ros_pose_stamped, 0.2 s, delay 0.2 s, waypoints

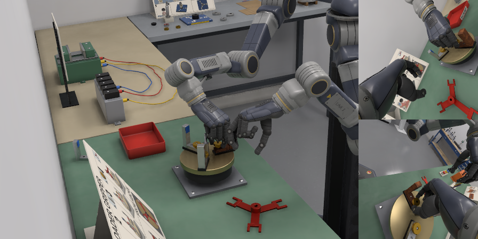R 479 171 962, 0 0 -100, -58 82 0, 12, tips 15 27 125, 15 64 126, 7 44 74, -10 40 66, -21 39 59. L 470 361 1042, 33 13 -93, -83 51 -23, 42, tips 15 -18 125, 24 -76 125, 6 -75 125, -10 -40 66, -21 -39 59. Base. Camera 921 1373 1673, -24 -87 -44, -95 30 -8
right_pose: {position: {x: 0.4792, y: 0.1712, z: 0.9621}, orientation: {x: -0.303, y: 0.953, z: 0.002, w: 0.000}}
right_gripper: {position: 0.0120}
right_thumb: {thumb_x: 0.0147, thumb_y: 0.0270, thumb_z: 0.1246}
right_index: {index_x: 0.0149, index_y: 0.0643, index_z: 0.1261}
right_middle: {middle_x: 0.0066, middle_y: 0.0438, middle_z: 0.0737}
right_ring: {ring_x: -0.0098, ring_y: 0.0403, ring_z: 0.0660}
right_little: {little_x: -0.0211, little_y: 0.0389, little_z: 0.0594}
left_pose: {position: {x: 0.4705, y: 0.3606, z: 1.0420}, orientation: {x: -0.493, y: 0.851, z: -0.029, w: 0.179}}
left_gripper: {position: 0.0420}
left_thumb: {thumb_x: 0.0147, thumb_y: -0.0184, thumb_z: 0.1247}
left_index: {index_x: 0.0237, index_y: -0.0755, index_z: 0.1251}
left_middle: {middle_x: 0.0061, middle_y: -0.0752, middle_z: 0.1251}
left_ring: {ring_x: -0.0100, ring_y: -0.0400, ring_z: 0.0660}
left_little: {little_x: -0.0212, little_y: -0.0389, little_z: 0.0592}
base: {forward: 0.0000, left: 0.0000, turn_left: 0.000}

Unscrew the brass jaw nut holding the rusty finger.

right_pose: {position: {x: 0.4794, y: 0.1710, z: 0.9619}, orientation: {x: -0.303, y: 0.953, z: 0.002, w: 0.000}}
right_gripper: {position: 0.0000}
right_thumb: {thumb_x: 0.0159, thumb_y: 0.0375, thumb_z: 0.1225}
right_index: {index_x: 0.0171, index_y: 0.0536, index_z: 0.1230}
right_middle: {middle_x: 0.0066, middle_y: 0.0440, middle_z: 0.0686}
right_ring: {ring_x: -0.0097, ring_y: 0.0402, ring_z: 0.0610}
right_little: {little_x: -0.0205, little_y: 0.0396, little_z: 0.0546}
left_pose: {position: {x: 0.4705, y: 0.3605, z: 1.0420}, orientation: {x: -0.493, y: 0.851, z: -0.029, w: 0.179}}
left_gripper: {position: 0.0422}
left_thumb: {thumb_x: 0.0148, thumb_y: -0.0181, thumb_z: 0.1242}
left_index: {index_x: 0.0237, index_y: -0.0753, index_z: 0.1251}
left_middle: {middle_x: 0.0061, middle_y: -0.0759, middle_z: 0.1251}
left_ring: {ring_x: -0.0101, ring_y: -0.0401, ring_z: 0.0662}
left_little: {little_x: -0.0209, little_y: -0.0395, little_z: 0.0585}
base: {forward: 0.0001, left: 0.0000, turn_left: 0.000}
